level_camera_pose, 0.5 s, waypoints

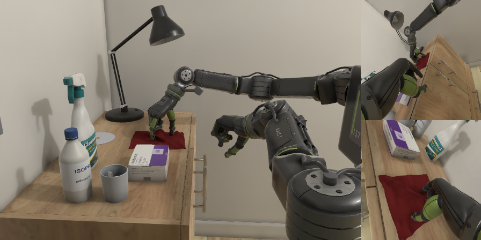R -67 390 1005, -4 100 3, -77 -1 -63, 43, tips 15 6 125, 15 83 126, 6 44 73, -10 40 65, -21 40 58. L 120 334 763, -32 89 31, 37 42 -83, 12, tips 15 -28 124, 15 -66 125, 6 -43 74, -10 -41 66, -21 -39 60. Camera 405, 0 32 95, 100 0 0
R483597501496600503423499437043t500500500i500500500m500500500r500500500l500500500 L530583441468589531537542417012t500500500i500500500m500500500r500500500l500500500

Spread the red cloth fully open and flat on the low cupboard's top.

R483598501497600504423500437010t501523498i501481498m500500494r500500495l501500496 L530583441468590531537542417012r500500499l501500500
